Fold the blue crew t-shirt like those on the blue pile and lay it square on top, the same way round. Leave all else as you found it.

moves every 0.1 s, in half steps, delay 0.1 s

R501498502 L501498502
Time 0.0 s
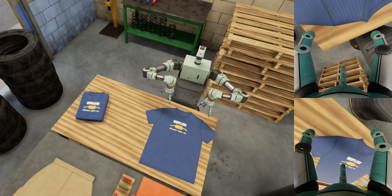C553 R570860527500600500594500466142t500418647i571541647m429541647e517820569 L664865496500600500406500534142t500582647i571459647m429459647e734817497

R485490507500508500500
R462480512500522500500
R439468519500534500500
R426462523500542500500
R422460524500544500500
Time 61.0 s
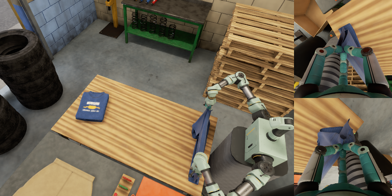C553 R663840480518598493592481467001t500491644i507503644m492504644e716776517 L611840337517598494407518533003t500511643i508495642m492497642e628791276

R543458484499500496500 L541456485498500494500
R532468488 L532468488
hold
hold
hold
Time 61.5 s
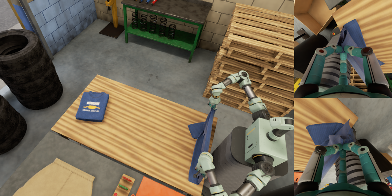C553 R669834478519598493592479467001t500491644i507503644m492504644e719774517 L616835335519598493408520533003t500511643i508495642m492497642e629789274

hold
hold
hold
hold
hold
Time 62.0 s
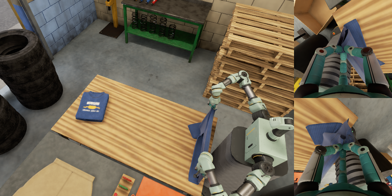C553 R669834478519598493592479467001t500491644i507503644m492504644e719773517 L617835335520598493408521533003t500511643i508495642m492497642e629789274

hold
hold
hold
hold
hold
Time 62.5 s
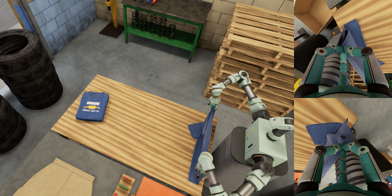C553 R668834478519598493592479467001t500491644i507503644m492504644e719773517 L616835335520598493408521533003t500511643i508495642m492497642e629789274

hold
hold
hold
hold
hold
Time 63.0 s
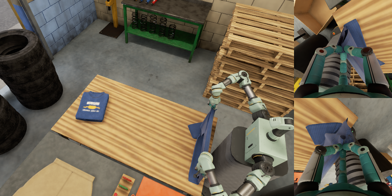C553 R668834478519598493592479467001t500491644i507503644m492504644e719773517 L616835335520598493408521533003t500511643i508495642m492497642e629789274

hold
hold
hold
hold
hold
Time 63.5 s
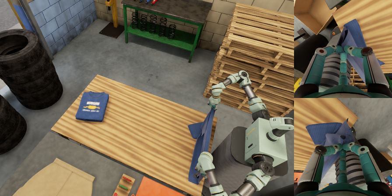C553 R668834478519598493592479467001t500491644i507503644m492504644e719773517 L616835335520598493408521533003t500511643i508495642m492497642e629789274

hold
hold
hold
R517498495499500496500 L515496495497500499500
R532500490498500494500 L530498489497500497500
R544500486498500492500 L543498484496500495500
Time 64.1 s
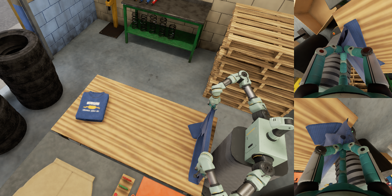C553 R669834478520598492592478467001t500491644i507503644m492504644e720774517 L617835335520598493408521533003t500511643i508495642m492497642e629789273

R550500485498500492500 L547498481498500492500
R551500482498500492500 L548498481498500492500
R549502483498500492500 L547500481497500490500
R538512486 L536510487
R525522492499500496500 L522520491
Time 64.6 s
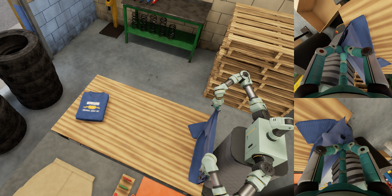C553 R679835475525596491591474467001t500491644i507503644m492504644e724775518 L626835331524597491409526533003t500511643i508495642m492497642e632790270

R514530498 L513530494
R506532500 L508532498
R491528505 L492528502
R476520510 L477522507
R462516514 L462516514
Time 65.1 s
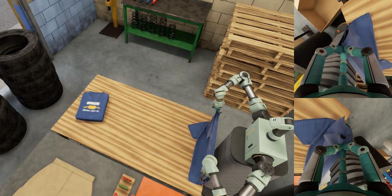C553 R679841475526596490590472467001t500491644i507503644m492504644e723778519 L627841331526596490410528533003t500511643i508495642m492497642e632793270

R457514516 L457514516
R455514516e461496489 L455514516
R455516516 L455516516
R455520518 L455520516
R455526518 L455526516
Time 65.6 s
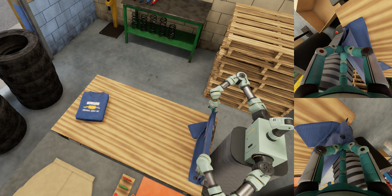C553 R671844478526596490590472467001t500491644i507503644m492504644e716778517 L619845334526596490410528533003t500511643i508495642m492497642e628794275

R455532518 L455530516
R455534518 L455534516
R455536518 L453536517
R453534519 L453536517
R455536518 L453536517
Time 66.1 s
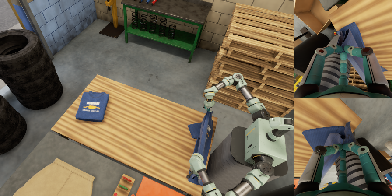C553 R661852482526596490590472467001t500491644i507503644m492504644e709781515 L608852338526596490410528533003t500511643i508495642m492497642e624796280

R453536519 L455534516
R455538518 L455538516
R455540516 L455542516
R455544516 L455544518
R453546517 L455546516
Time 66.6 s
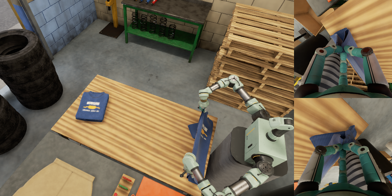C553 R652859485526596490590472467001t500491644i507503644m492504644e701785512 L599859341526596491410528533003t500511643i508495642m492497642e621800287

R453546519 L455546516
R455546518 L455546516
R455546518 L455546516
R459544515 L457544516
R470532511 L469530509
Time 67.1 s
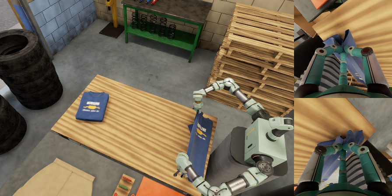C553 R641870489526596490590472467001t500491644i507503644m492504644e692791508 L589870345526596490410528533003t500511643i508495642m492497642e618804296

L485516505
L496504501
hold
hold
hold
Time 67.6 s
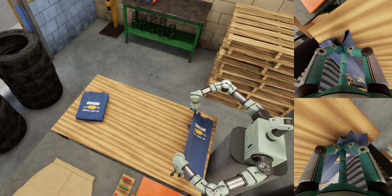C553 R639872489526596490590472467001t500491644i507503644m492504644e690792507 L587872346526596490410528533003t500511643i508495642m492497642e617805298

hold
hold
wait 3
R500506500 L500508500
R498516501 L498518501
R496526501 L497526503
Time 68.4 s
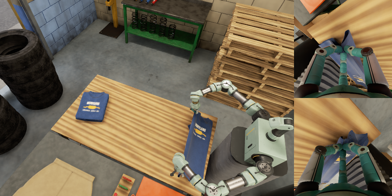C553 R639873490526596490590472467001t500491644i507503644m492504644e690793507 L586873346526596491410527533003t500511643i508495642m492497642e617806298

R494528502 L495528506
R489526504 L490524507
R481520506 L482520510
R476516510 L474516510
R472514511 L472514511
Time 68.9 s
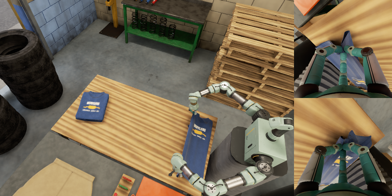C553 R636878490526596490590472467001t500491644i507503644m492504644e687796504 L583879347526596491410528533003t500511643i508495642m492497642e616809302

R470514511 L470512511
R470514511 L469514509
R468518512 L466518511499500503500
R466524513501500504500 L466524511499500504500
R466530513 L464530513502500506500
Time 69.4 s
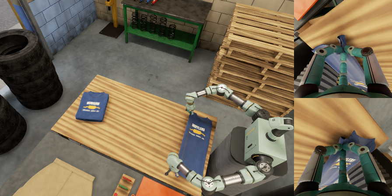C553 R629882493526596490590472467001t500491644i507503644m492504644e680800499 L577882350526596490409527533003t500511643i508495642m492497642e614810310

R466532513502500506500 L466532513502500506500
R464532513 L466534513
R466532513504500505500 L466532513502500506500
R470528511504500505500 L470528511
R476524510504500505500 L475522508502500506500
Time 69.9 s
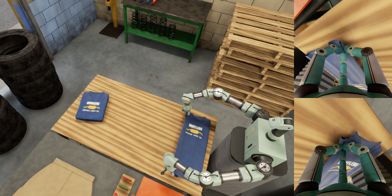C553 R622889496523597491591475467001t500491644i507503644m492504644e674806493 L569889352523597492409524533003t500511643i508495642m492497642e614814320

R480518508504500505500 L480520508502500508500
R481518508502500508500 L481518508502500508500
R483518507502500508500 L481518506502500508500
R483516507502500508500 L483516505502500506500
R489512505 L489512504
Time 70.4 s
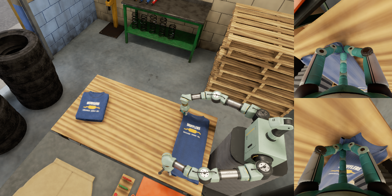C553 R617894497519598493592479467001t500491644i507503644m492504644e671810488 L564894354519598493408520533003t500511643i508495642m492497642e614817326

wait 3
L506496498
hold
hold
Rt500526481i468482469m532482469 Lt500476484i471518474m529515475
R503498497t500514490i481489483m520489483 L504498499501500502500t500487492i482511486m517508487
Rt500493499i503503498m498502498 Lt500506500i503499500m497496500
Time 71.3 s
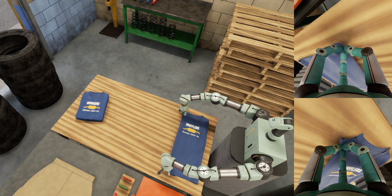C553 R615895498518598493592481467002t500491644i507503644m492504644e670812486 L563895355518598493408519533003t500511643i508495642m492497642e614817328

R501498497t500482502i517511502m484510502 L502498499t500517503i516491504m484489504
R499492498t500480503i519512503m482512503 L501492502t500519504i519490505m483487505
R499486498t500486503i517510504m484510504 L501486502t500513503i516491504m485490504
R499480498t500496501i506504501m494504501 L499480503t500504501i506497501m494497501
R500474500m499500500 L501476502t500499500m499500500
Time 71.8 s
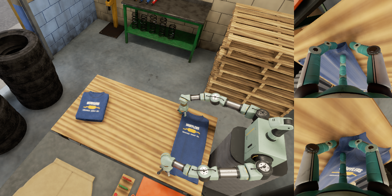C553 R614894498518598493592481466044t500470647i526515646m474515647e669812485 L562894355517598493408519533043t500530647i525485647m475485647e614817329

R502462499501500504500i499499500 L503464501501500504500m501501500
R504450499502500506500m501499500 L504450501502500506500i499500500
R505440496504500507500 L506438498502500508500
R509434495505500509500 L510432497503500510500
R526430490505500511500 L526428490504500511500e500474427
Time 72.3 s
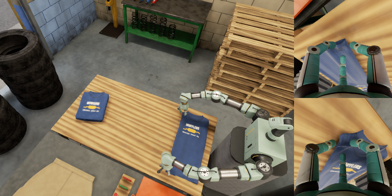C553 R614886499515599494593484466042t500471647i525514646m475514646e672804491 L561887355515599494407516534042t500529647i525485647m475486647e613812322

R545424484504500513500 L545426484504500511500
R564418478504500513500 L562420479506500513500
R575414472505500515500 L574414475507500515500
R581412471505500515500 L579410471507500515500
R578412469505500515500 L579410471507500515500
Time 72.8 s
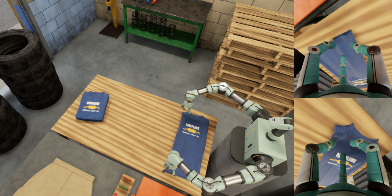C553 R624870495505600499594495466042t500471647i525514646m475514646e689791506 L572870352504600498406505534041t500529647i525485647m475486647e616806300

R562432477502500512500 L564430476
R539458484 L540456486502500506500
L519482494501500502500
L506494498
R502496499
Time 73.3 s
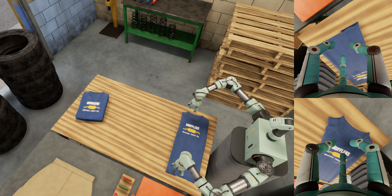C553 R632861492500600500594500466042t500471647i525514646m475514646e698786511 L580861349499600500406499534041t500529647i525485647m475486647e620802290

hold
hold
hold
hold
L502496499
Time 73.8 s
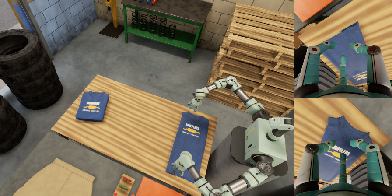C553 R632861492500600499594500466042t500471647i525514646m475514646e699786512 L580861349499600500406499534041t500529647i525485647m475486647e620802290

R502498499
hold
hold
R491502478502486499500t500494500i505503500m495503500 L524504518500486500500t500506500i505498500m495497500
R478508457502472499500t500493500i506504500m494504500 L542510535500472500500t500508500i506497500m494496500
R466514439500460500500 L560516551500460500500t500506500
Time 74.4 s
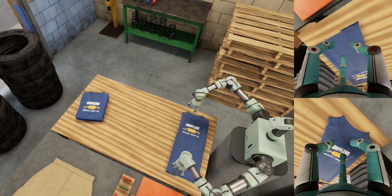C553 R631862490500600500596500471050t500466647i529516647m471516647e697786510 L582862351499600500404499529050t500534647i528484647m472484647e620803291

R462518432500456500500 L563518556500456500500i503498500
R462518430500456500500 L566518559502454499500
R462518430500456500500 L568518558502454499500
R462518432500454500500 L568518558502454499500
R462518432501454502500 L568518558500456500500
